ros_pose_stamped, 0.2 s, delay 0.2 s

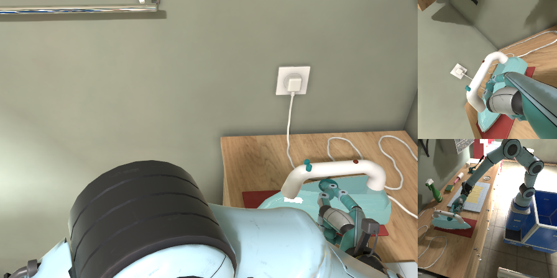R 748 435 95, -62 76 -18, 78 59 -21, 0, tips 39 93 112, 34 128 145, 6 48 76, -12 45 70, -26 44 65. Camera 515 -120 680, 5 80 -60, 100 -6 0
pose: {position: {x: 0.7479, y: 0.4351, z: 0.0954}, orientation: {x: -0.401, y: -0.656, z: -0.211, w: 0.604}}
gripper: {position: 0.0000}
thumb: {thumb_x: 0.0388, thumb_y: 0.0932, thumb_z: 0.1121}
index: {index_x: 0.0342, index_y: 0.1281, index_z: 0.1452}
middle: {middle_x: 0.0062, middle_y: 0.0478, middle_z: 0.0759}
ring: {ring_x: -0.0119, ring_y: 0.0449, ring_z: 0.0697}
little: {little_x: -0.0264, little_y: 0.0443, little_z: 0.0651}

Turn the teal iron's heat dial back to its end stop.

pose: {position: {x: 0.7556, y: 0.4315, z: 0.0925}, orientation: {x: -0.408, y: -0.652, z: -0.206, w: 0.605}}
thumb: {thumb_x: 0.0396, thumb_y: 0.0926, thumb_z: 0.1126}
index: {index_x: 0.0287, index_y: 0.1324, index_z: 0.1436}
middle: {middle_x: 0.0062, middle_y: 0.0478, middle_z: 0.0758}
ring: {ring_x: -0.0120, ring_y: 0.0449, ring_z: 0.0696}
little: {little_x: -0.0260, little_y: 0.0446, little_z: 0.0655}
